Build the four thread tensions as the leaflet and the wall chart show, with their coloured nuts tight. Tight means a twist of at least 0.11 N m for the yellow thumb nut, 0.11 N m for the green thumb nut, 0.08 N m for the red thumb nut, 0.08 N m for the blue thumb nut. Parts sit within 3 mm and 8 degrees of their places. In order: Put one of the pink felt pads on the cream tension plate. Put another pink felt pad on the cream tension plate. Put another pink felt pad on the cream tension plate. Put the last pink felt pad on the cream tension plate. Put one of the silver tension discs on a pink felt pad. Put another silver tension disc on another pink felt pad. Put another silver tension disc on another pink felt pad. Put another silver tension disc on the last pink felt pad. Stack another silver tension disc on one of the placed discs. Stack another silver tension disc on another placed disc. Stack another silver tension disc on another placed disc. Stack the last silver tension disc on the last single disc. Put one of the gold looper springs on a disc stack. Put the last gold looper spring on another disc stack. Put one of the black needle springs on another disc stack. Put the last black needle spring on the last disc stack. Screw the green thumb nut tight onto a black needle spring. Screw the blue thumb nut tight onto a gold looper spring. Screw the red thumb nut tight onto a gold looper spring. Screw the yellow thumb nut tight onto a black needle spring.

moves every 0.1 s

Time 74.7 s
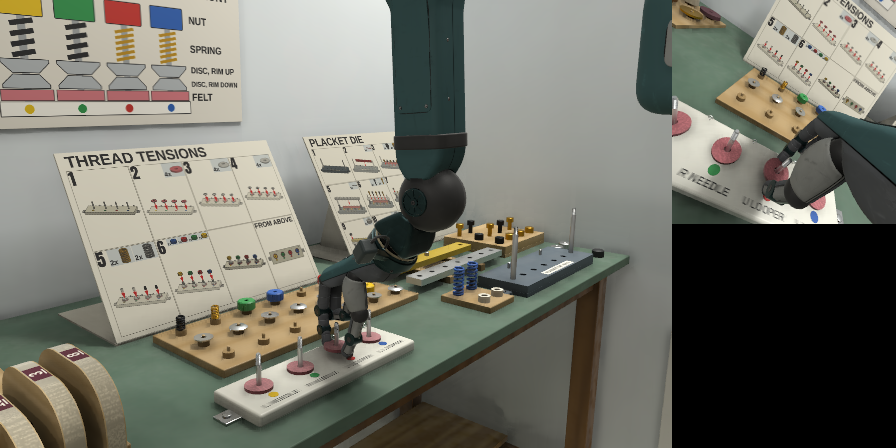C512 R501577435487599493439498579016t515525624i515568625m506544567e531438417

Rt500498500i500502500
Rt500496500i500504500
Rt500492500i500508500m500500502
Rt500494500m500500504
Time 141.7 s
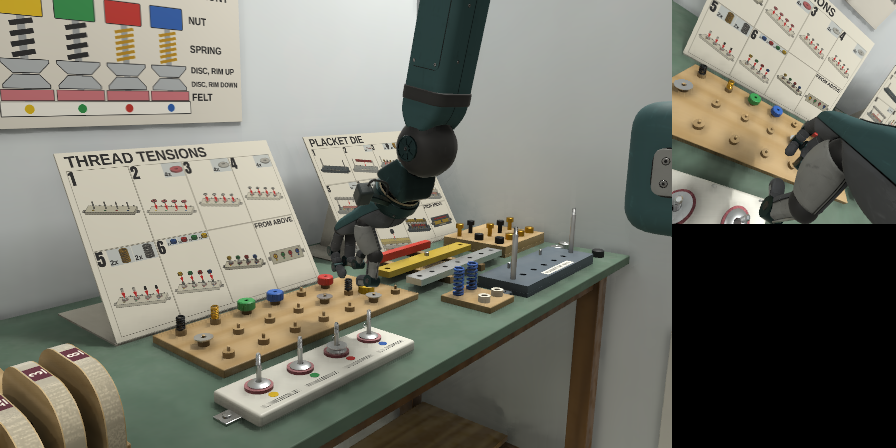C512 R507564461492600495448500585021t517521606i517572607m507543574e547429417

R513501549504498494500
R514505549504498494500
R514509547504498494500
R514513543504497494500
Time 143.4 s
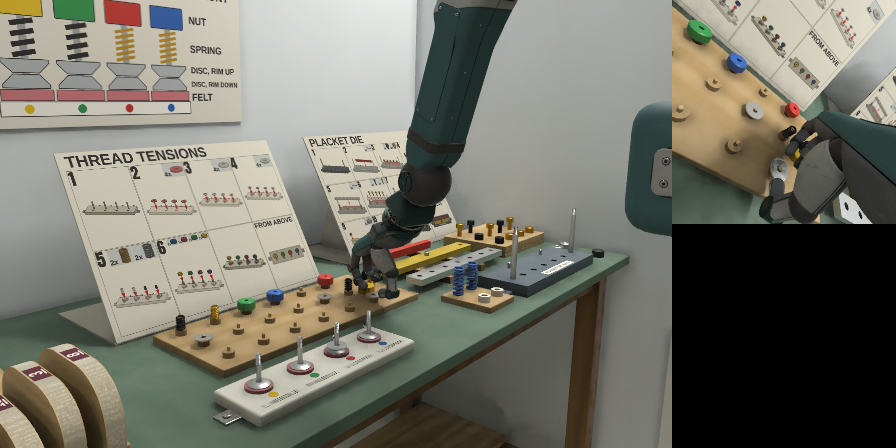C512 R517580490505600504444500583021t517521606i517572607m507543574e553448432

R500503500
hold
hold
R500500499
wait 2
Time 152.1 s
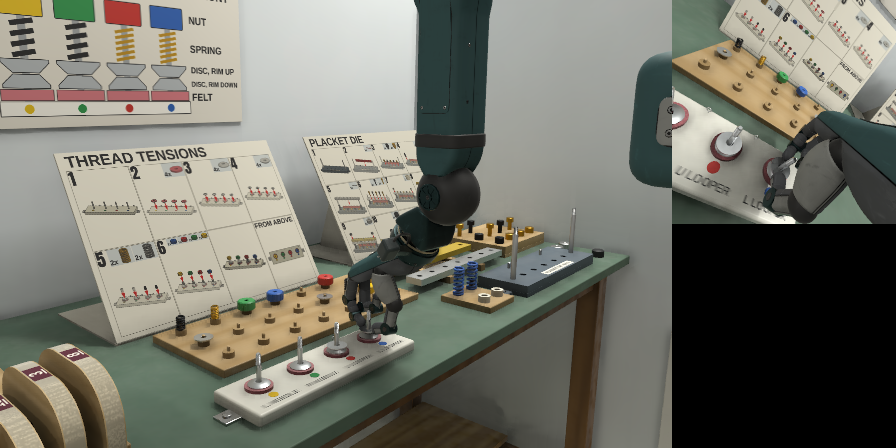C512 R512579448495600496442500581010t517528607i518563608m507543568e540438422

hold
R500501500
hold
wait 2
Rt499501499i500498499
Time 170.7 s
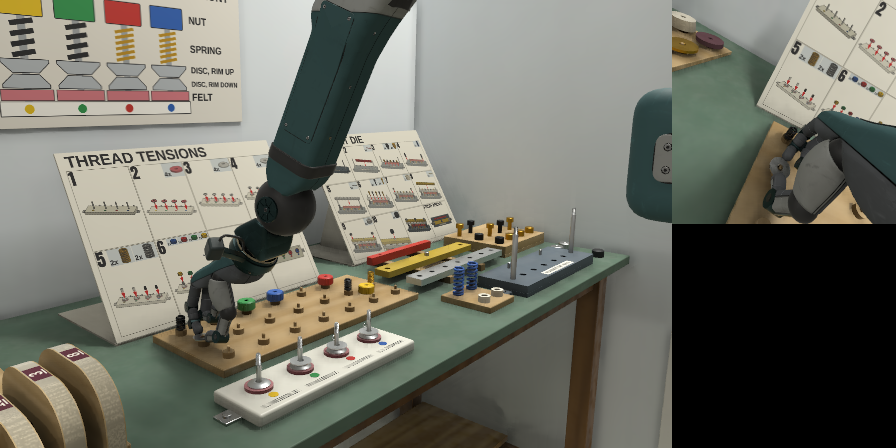C512 R455580445482597485437500577010t517528607i518563608m507543571e523455408

hold
Rm500501498
R500499500
R500493500e500493500
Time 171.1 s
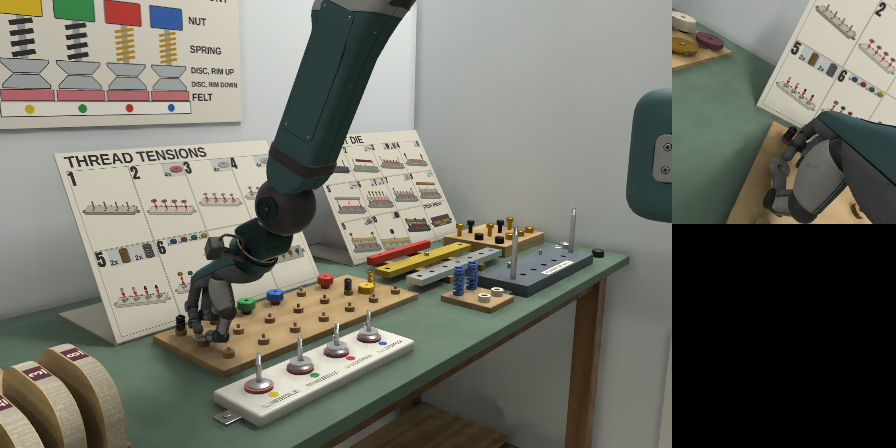C512 R455580445482597485437500577010t517528607i518563608m507544567e523454408

R500485500e500485500
R500478500e500478500
R500473500e501474500
R500474500e501475500
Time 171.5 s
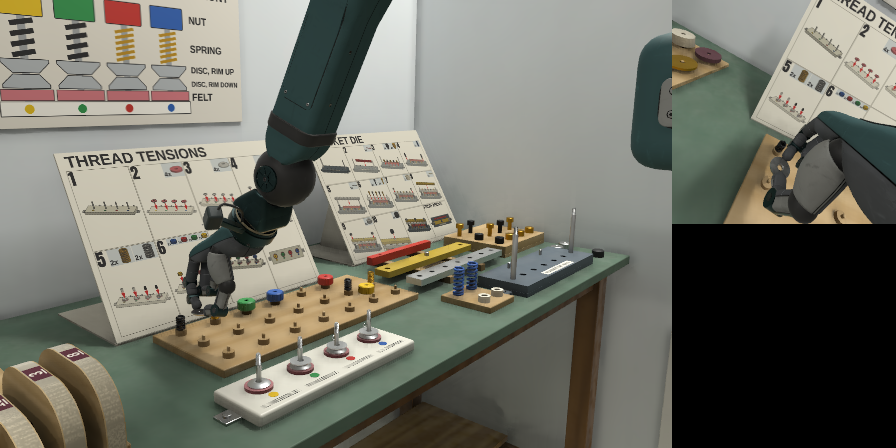C512 R455570445482597486437500577010t517528607i518563608m507544567e524446407

R500478500e500479500
R500480500e500480500
R500481500e500481500
R500481500e500481500
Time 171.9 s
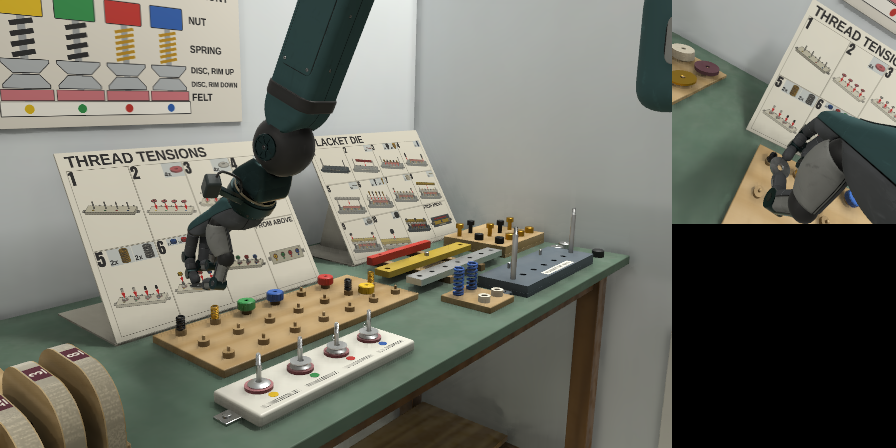C512 R455561445482597485437500577010t517528607i518563608m507544567e524436407

R500481500e500480500
R500481500e499481500
R501487500e499486501
R500494500
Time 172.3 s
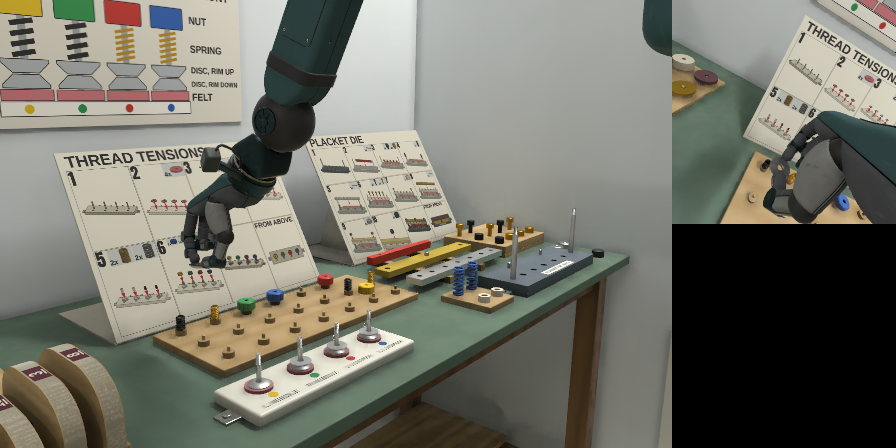C512 R455554445482597485437500577010t517528607i518563608m507544567e523429408

hold
hold
hold
hold
R507503492
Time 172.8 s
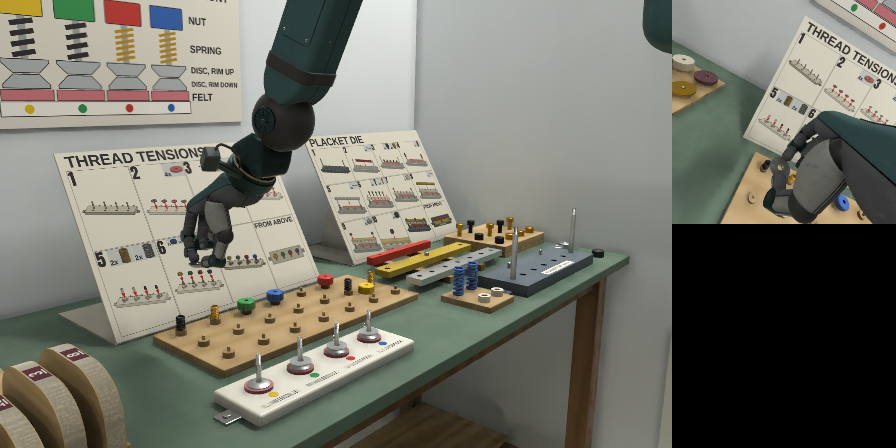C512 R455554445482597485437500577010t517528607i518563608m507544567e523429408

R514507483500499500500
R520511472500498500500
R524514463500497500500
R527518459500496500500
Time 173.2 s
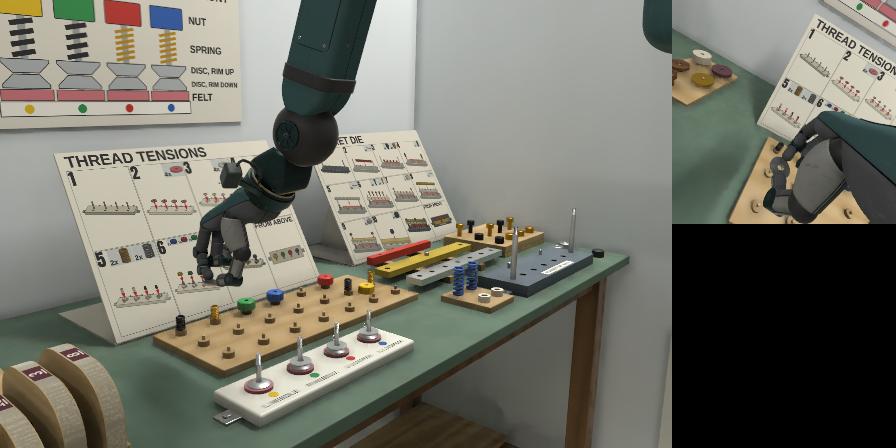C512 R463559434482597485434500576010t517529607i518563608m507544567e522427405

R528520458500496500500
R527519460500496500500
R524516462499496500500
R519512470499496499500
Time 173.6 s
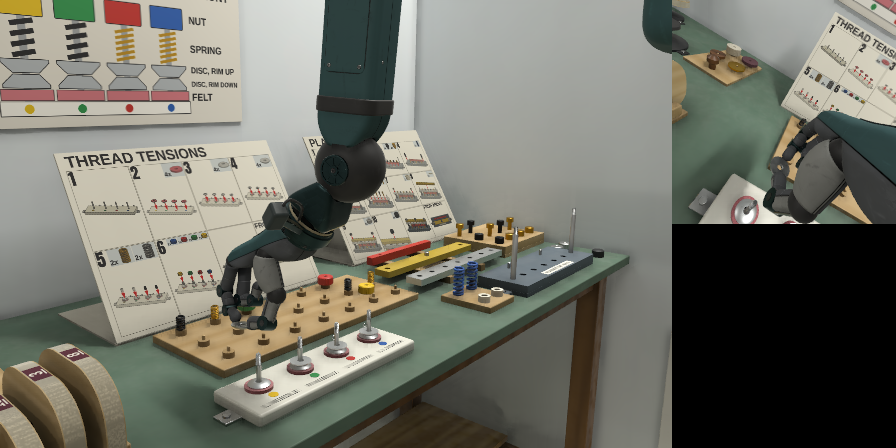C512 R474567417483597484430500571010t517529607i518563608m507544567e519430401

R514509478500497499500
R508505488
hold
hold
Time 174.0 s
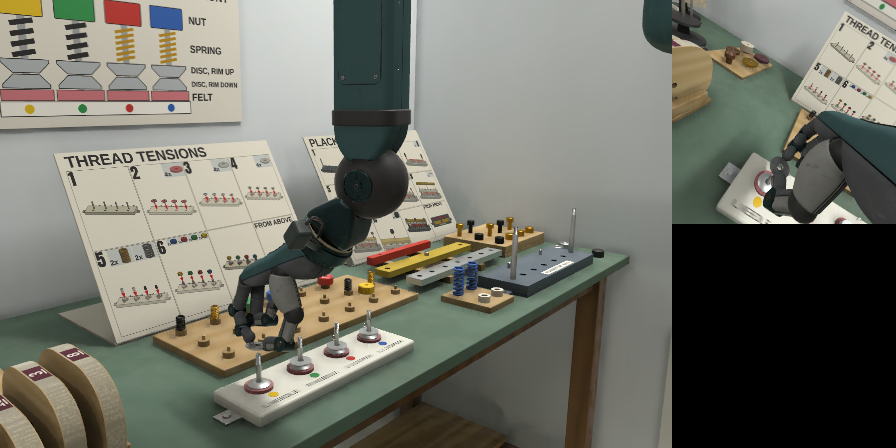C512 R478569411484597483428500569010t517529607i518563608m507544567e518431399

R499500500500500500500
hold
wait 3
R500499500501498499500
R500499500503496498500
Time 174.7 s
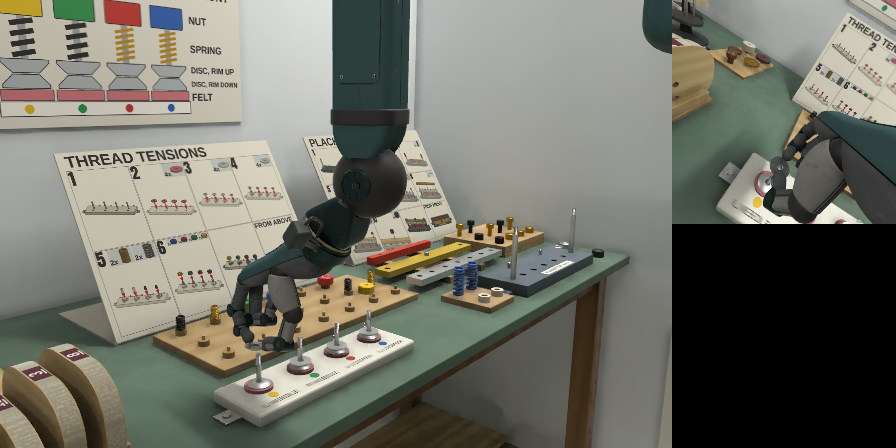C512 R478569411485598484427500568010t517529607i518563608m507544567e518431399

R500499501504494497500
R500500501504493496500
R500500501504494497500
R500499500503495498500
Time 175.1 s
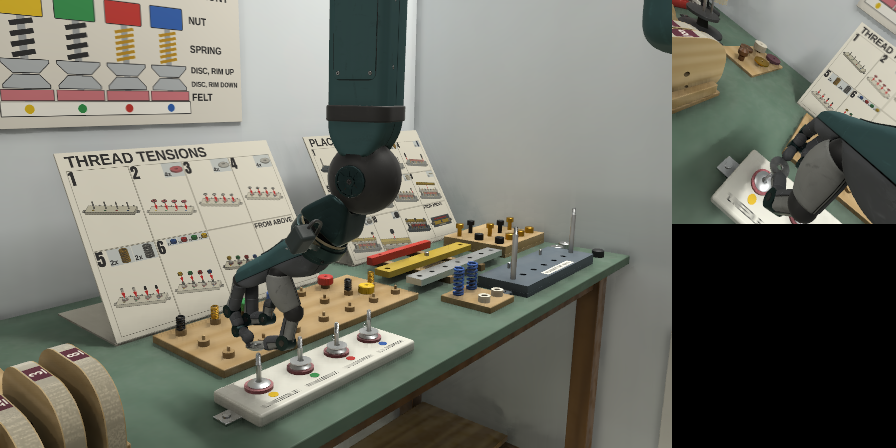C512 R478569412491599489421500561010t517529607i518563608m507544567e518430399

hold
hold
hold
Rt501501500i501496498
hold
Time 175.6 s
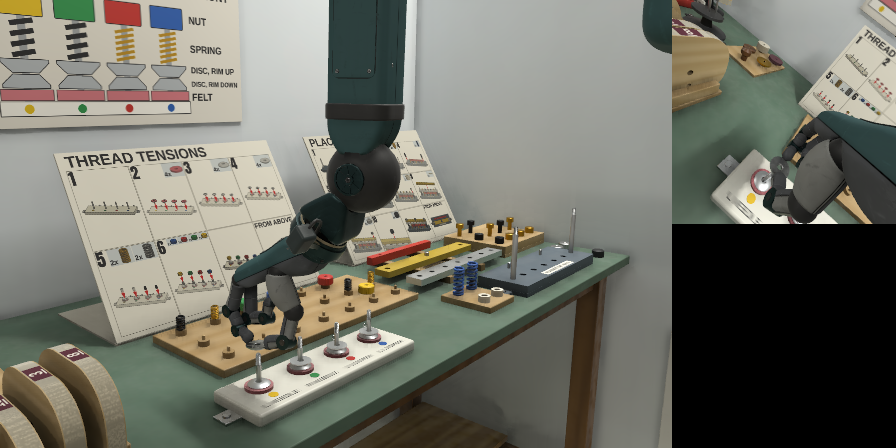C512 R478569412492599489420500560010t518528607i518563608m507544567e518430398

hold
R501501501
R501502501
hold
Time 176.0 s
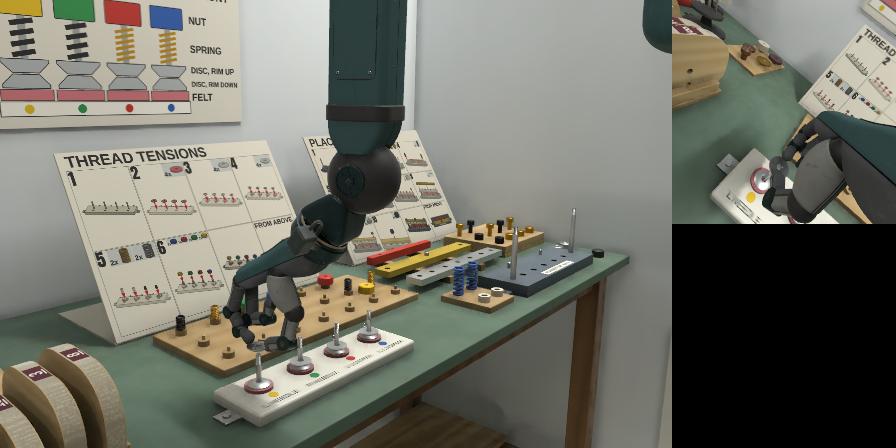C512 R479569412492599489420500560010t518528607i518563608m507544567e518430399

hold
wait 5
R500500500499501501500
hold
R500500501499501500500
